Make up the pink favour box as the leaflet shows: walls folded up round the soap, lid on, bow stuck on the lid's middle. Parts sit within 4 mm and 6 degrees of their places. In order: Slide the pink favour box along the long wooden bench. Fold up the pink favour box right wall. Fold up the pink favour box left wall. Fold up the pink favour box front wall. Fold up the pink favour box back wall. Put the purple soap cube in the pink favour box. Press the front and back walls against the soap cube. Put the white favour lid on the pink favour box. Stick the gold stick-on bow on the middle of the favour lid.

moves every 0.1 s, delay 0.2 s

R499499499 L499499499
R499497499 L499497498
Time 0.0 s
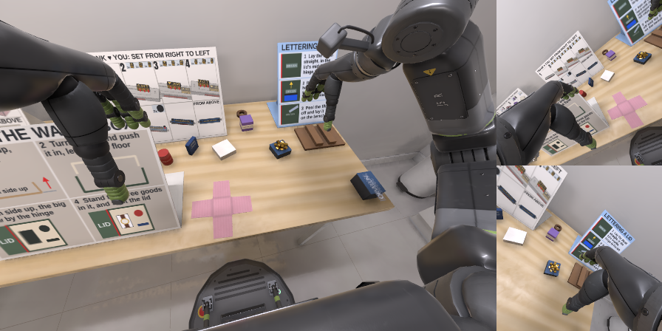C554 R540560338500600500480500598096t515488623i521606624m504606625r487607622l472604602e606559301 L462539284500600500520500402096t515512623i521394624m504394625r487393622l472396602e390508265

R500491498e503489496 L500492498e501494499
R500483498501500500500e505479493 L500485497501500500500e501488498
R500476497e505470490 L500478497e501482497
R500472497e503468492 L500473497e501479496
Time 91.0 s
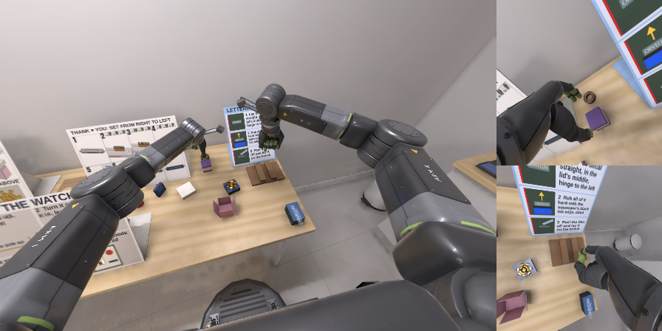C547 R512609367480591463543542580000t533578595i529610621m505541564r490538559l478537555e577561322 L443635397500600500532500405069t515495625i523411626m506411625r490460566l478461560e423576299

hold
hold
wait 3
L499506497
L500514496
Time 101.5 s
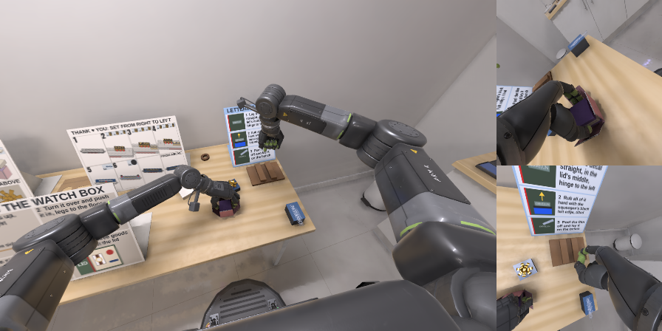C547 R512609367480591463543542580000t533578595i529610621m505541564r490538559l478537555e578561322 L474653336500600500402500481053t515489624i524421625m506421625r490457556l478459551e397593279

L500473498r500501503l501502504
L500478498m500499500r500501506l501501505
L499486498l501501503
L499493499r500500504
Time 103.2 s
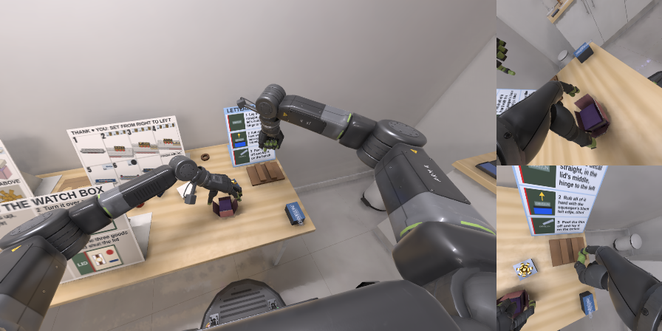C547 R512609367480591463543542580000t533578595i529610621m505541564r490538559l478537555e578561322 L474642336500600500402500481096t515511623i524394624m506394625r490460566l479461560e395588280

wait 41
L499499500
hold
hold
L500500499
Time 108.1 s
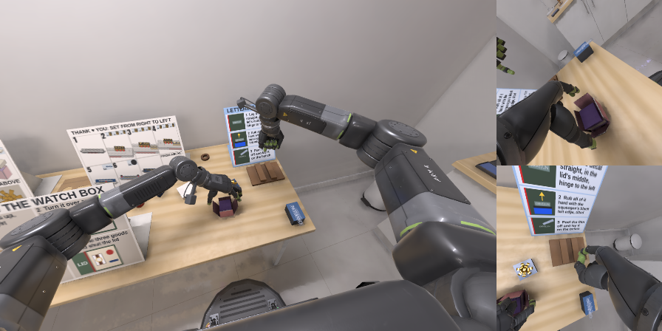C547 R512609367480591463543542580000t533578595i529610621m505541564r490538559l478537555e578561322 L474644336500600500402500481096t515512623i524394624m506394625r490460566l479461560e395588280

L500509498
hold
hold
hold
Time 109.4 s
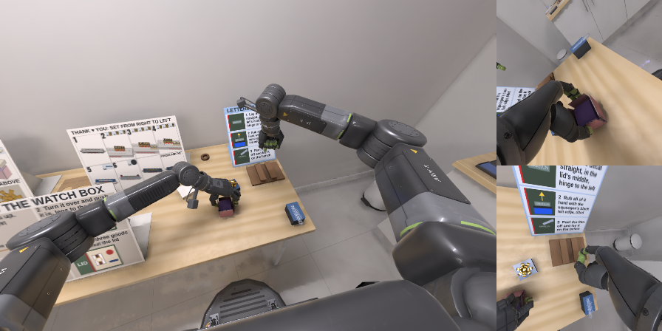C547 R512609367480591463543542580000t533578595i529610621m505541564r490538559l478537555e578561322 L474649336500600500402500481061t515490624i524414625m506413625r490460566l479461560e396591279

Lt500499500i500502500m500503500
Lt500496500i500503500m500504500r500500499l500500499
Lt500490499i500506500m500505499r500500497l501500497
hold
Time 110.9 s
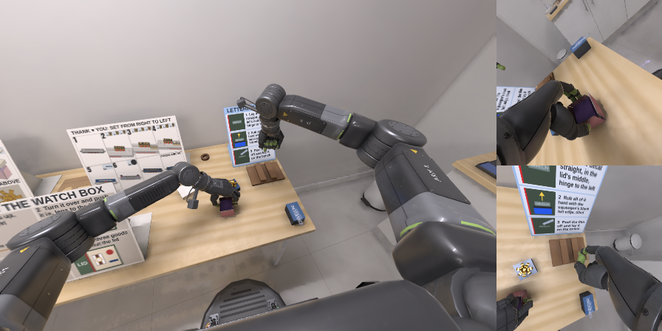C547 R512609367480591463543542580000t533578595i529610621m505541564r490538559l478537555e578561322 L474650336500600500402500481057t515487625i524414626m506414625r490460564l479461557e396591279

Li500494500m500493500r500500501
hold
Lt500501500m500501500
hold
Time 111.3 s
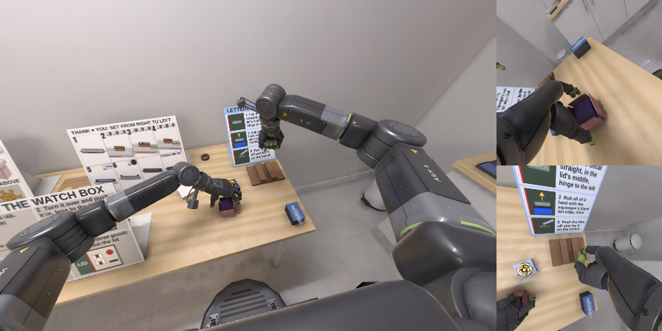C547 R512609367480591463543542580000t533578595i529610621m505541564r490538559l478537555e578561322 L474650336500600500402500481094t515507624i524399626m506397625r490460566l479461559e396591279

L500499499500496500500
L500499499500487500500
L500499499500477500500
L500499498500468500500
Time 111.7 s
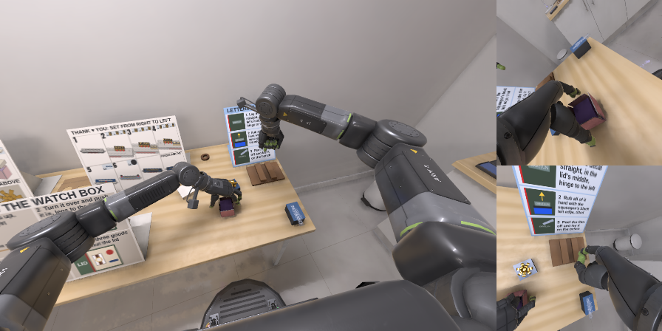C547 R512609367480591463543542580000t533578595i529610621m505541564r490538559l478537555e578561322 L474650336500600500402500479095t515508624i524399626m506398625r490460566l479461559e396591279

L500499497500464500500
L500499497500462500500
L500499499501461500500
L501499499501461500500
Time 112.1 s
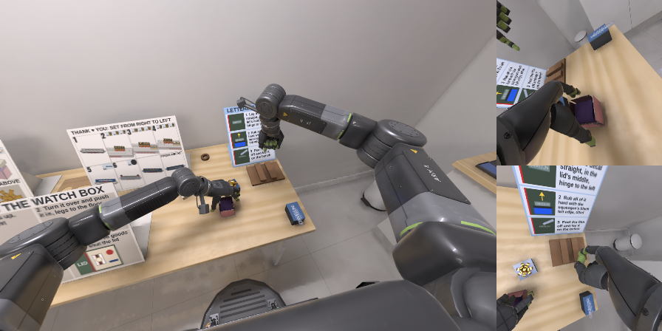C547 R512609367480591463543542580000t533578595i529610621m505541564r490538559l478537555e578561322 L474650336500600499416499446094t515508624i524399626m506398625r490460566l479461559e393592276

L501499499501461500500
L500499499500461500500
L500499499500460500500
L500499499500460501500
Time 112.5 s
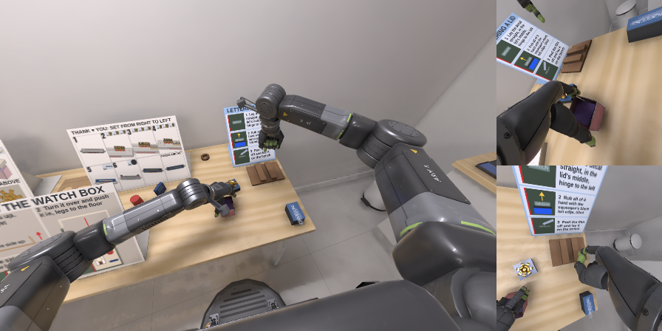C547 R512609367480591463543542580000t533578595i529610621m505541564r490538559l478537555e578561322 L474650336500600500452500412094t515508624i524399626m506398625r490460566l479461559e396600271

L501499499500464501500e530517504
L500499499500471501500
L499499499500479501500
hold
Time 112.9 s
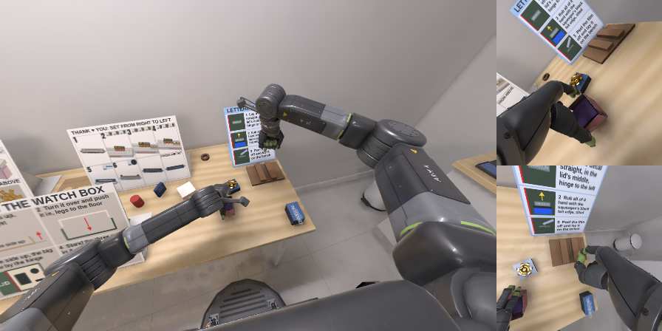C547 R512609367480591463543542580000t533578595i529610621m505541564r490538559l478537555e577561322 L474650336501600500501500400094t515508624i524399626m506398625r490460566l479461559e406609271

L500499499500496500500
L500499499
L500499499
hold
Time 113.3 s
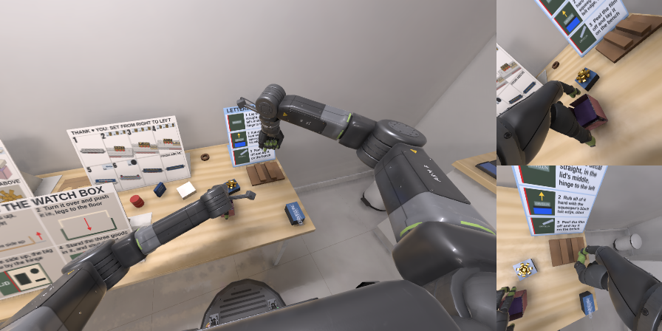C547 R511609367480591463543542580000t533578595i529610621m505541564r490538559l478537555e577561322 L474650336500600500520500402094t515508624i524399626m506398625r490460566l479461559e410611271

hold
Lt500496500i500501499m500504500
L499499500t500490500i500506499m500510500
Lt500489500i500507499m500512500
L499500501i500506499m500512500
L500500500t500494499i500508499m500511500
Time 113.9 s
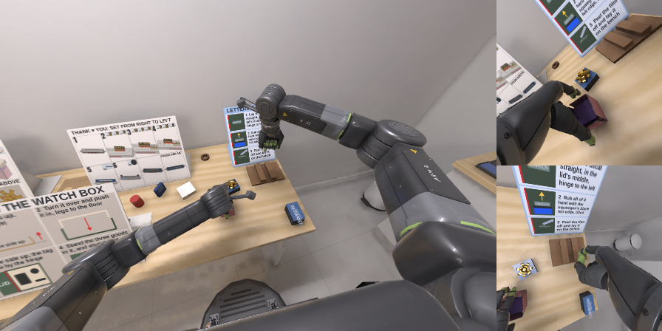C547 R512609367480591463543542580000t533578595i529610621m505541564r490538559l478537555e577561322 L474650336500600500520500402087t515504625i523402627m506402625r490460566l479461559e411611271

Li500510500m500505500
Lt500495500i500504500m500504500
Lt500496500i500504500
Lt500496500
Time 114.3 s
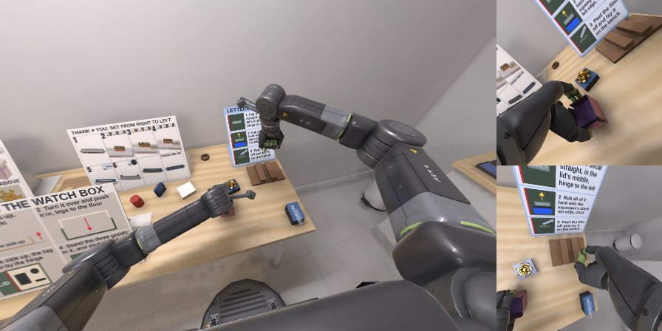C547 R512609367480591463543542580000t533578595i529610621m505541564r490538559l478537555e577561322 L474650337500600500520500402064t515494624i523414625m506416625r490460566l479461559e411611272

Lm500502500
Lt500493500i500504500m500504499r500500498l500500499
Lt500499500i500501500m500501500r499500500l500500501
Lt500502500i500498500m500497500r500500501
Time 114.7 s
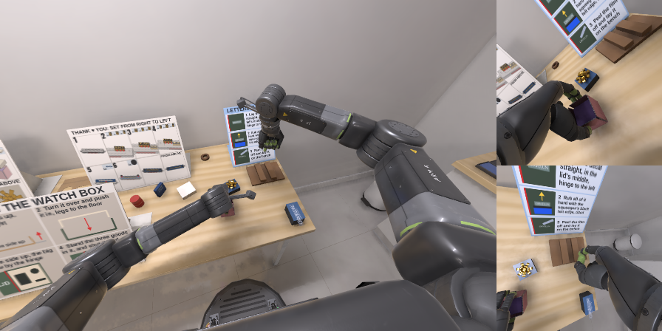C547 R512609367480591463543542580000t533578595i529610621m505541564r490538559l478537555e577561322 L474650337500600500520500402057t515490624i523417625m506418625r490460566l479461559e411611272

Lt500509500i500491500m500491500r500500501
Lt500514500i500486500m500486500
Lt500513500i500488500m500487500
hold
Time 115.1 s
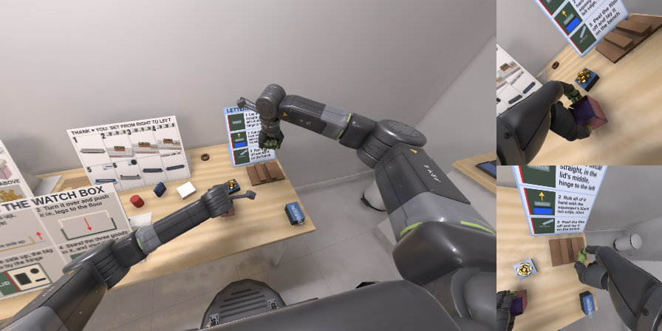C547 R512609367480591463543542580000t533578595i529610621m505541564r490538559l478537555e577561322 L474650337500600500520500402060t515491625i523416626m506416625r490460566l478461560e411611272

hold
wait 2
L499497499
L499495499
L498487500
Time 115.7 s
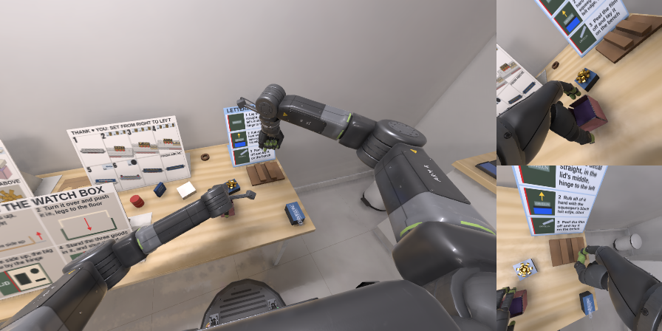C547 R512609367480591463543542580000t533578595i529610621m505541564r490538559l478537555e577561322 L474650337500600500520500402085t515504625i523404626m506403625r490460566l478461560e411611272

L497478500500499500500
L490470504500496500500
L480469508500493500500e492487510
L466475515500488500500
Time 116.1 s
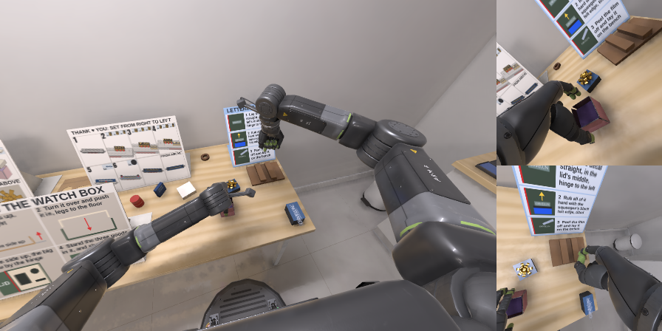C547 R512609367480591463543542580000t533578595i529610621m505541564r490538559l478537555e577561322 L474646337500600500520500402085t515504625i523404626m506403625r490460566l478461560e410610272

L454486521500484500500
L446494525500480500500
L443498526500479500500
L444499526500480500500e488490501
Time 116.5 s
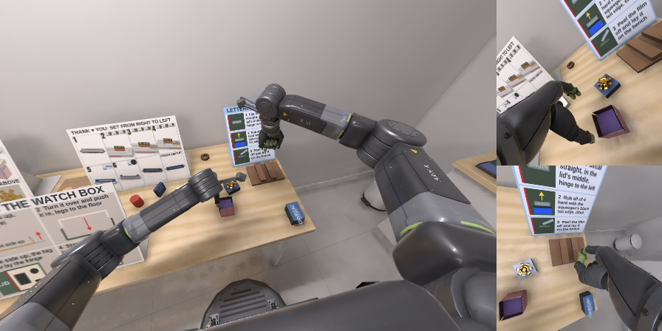C547 R511609367480591463543542580000t533578595i529610621m505541564r490538559l478537555e577561322 L463637342500600500533500406085t515504625i523404626m506403625r490460566l478461560e406606275

L445500526500481500500
L449504525500485501500
L453510523500489501500
L463512518
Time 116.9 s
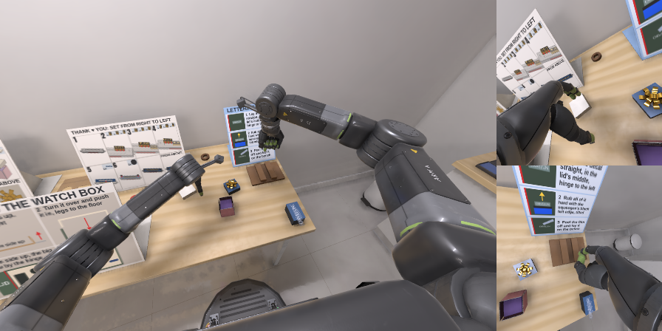C547 R512609367480591463543542580000t533578595i529610621m505541564r490538559l478537555e578561322 L442637352501600500556500417085t515504625i523404626m506403625r490460566l478461560e402602274

L473511511501498500500
L485508506
L494504501
L499500500
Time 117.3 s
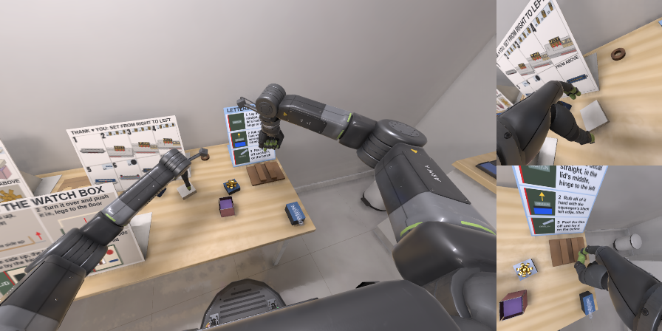C547 R512609367480591463543542580000t533578595i529610621m505541564r490538559l478537555e578561322 L427641360500600499564500423085t515504625i523404626m506403625r490460566l478461560e400601274

hold
hold
hold
L500500499
L501505498
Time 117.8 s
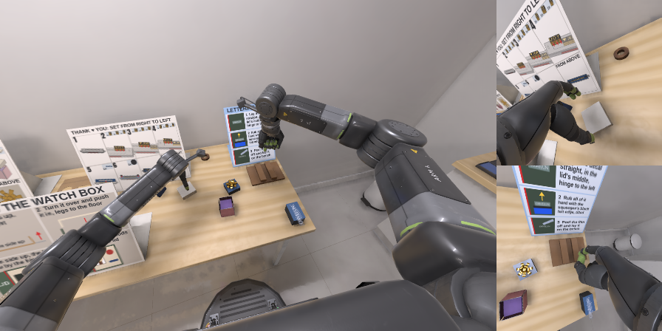C547 R512609367480591463543542580000t533578595i529610621m505541564r490538559l478537555e578561322 L425642360500600500564500423085t515504625i523404626m506403625r490460566l478461560e399601274

L501512498
L501523498
L501531498
L501534498e506508496
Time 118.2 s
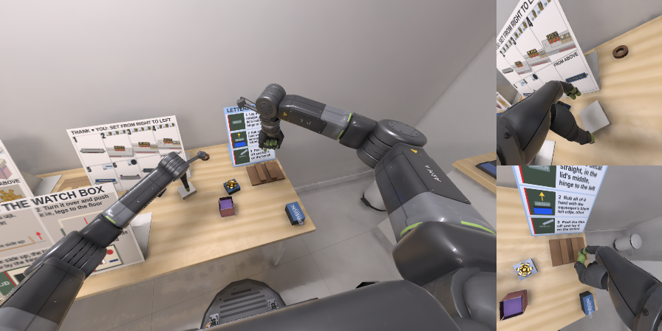C547 R512609367480591463543542580000t533578595i529610621m505541564r490538559l478537555e578561322 L425645360500600500564500423085t515504625i523404626m506403625r490460566l478461560e400602273

L500529499
L499519499
L500511499
hold
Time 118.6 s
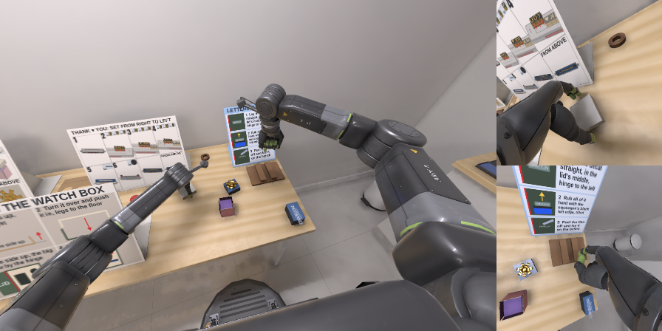C547 R512609367480591463543542580000t533578595i529610621m505541564r490538559l478537555e578561322 L426657360500600500564500423085t515504625i523404626m506403625r490460566l478461560e402605272

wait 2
Lt500498500i500502500m500503500
Lt500496500i500504500m500505500
Lt500496500i500504500m500505500
Lt500496500i500504500m500505500
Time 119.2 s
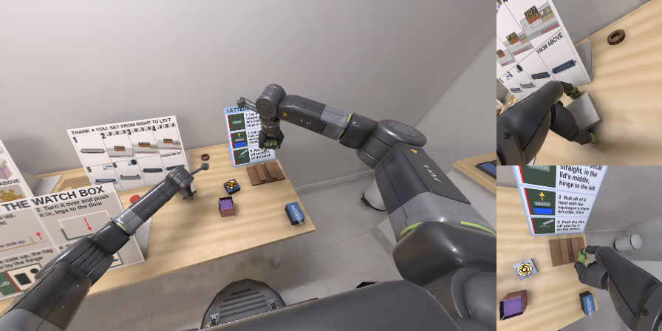C547 R512609367480591463543542580000t533578595i529610621m505541564r490538559l478537555e578561322 L426659360500600500564500423084t515503625i523404626m506404625r490460566l478461560e403606271

Lt500496500i500504500m500505500
Lt500496500i500504500m500505500
Lt500496500i500504500m500505500
Lt500496500i500504500m500505500
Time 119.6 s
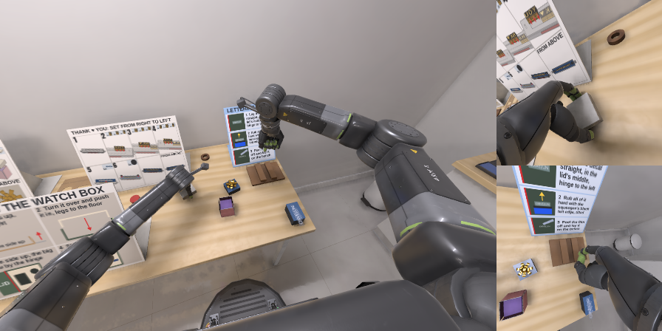C547 R512609367480591463543542580000t533578595i529610621m505541564r490538559l478537555e578561322 L426659360500600500564500423073t515498625i523410626m506410625r490460566l478461560e403606271

Lt500496500i500504500m500505500
Lt500500499i500504500m500501500
Lt500501500i500505500
Lt500499500i501500500
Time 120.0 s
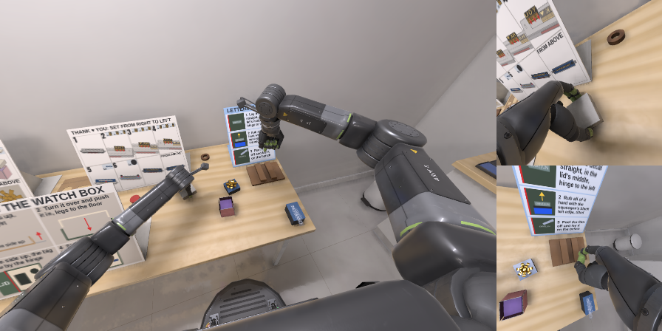C547 R512609367480591463543542580000t533578595i529610621m505541564r490538559l478537555e578561322 L426659360500600500564500423064t515494625i523415626m506415625r490460566l478461560e403606271

Lt500491501i500501500m500504500r500500499l501500499
L500496499t501483500i500504500m500507499r500500497l501500497
L500492499t501480499i499508500m500509499
L500482499t501483498i499509499m500509498r500500497l501500497
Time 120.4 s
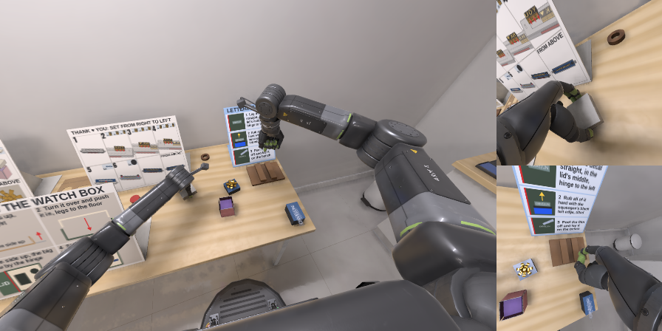C547 R512609367480591463543542580000t533578595i529610621m505541564r490538559l478537555e578561322 L426659360500600500564500423064t515495624i524416626m506416625r490460566l479461560e403606271

L500473499t500483498m500510498r500500497l501500497
L499465499
L499463499r500500497l500500498
L499469499t501482499r500500497l500500498
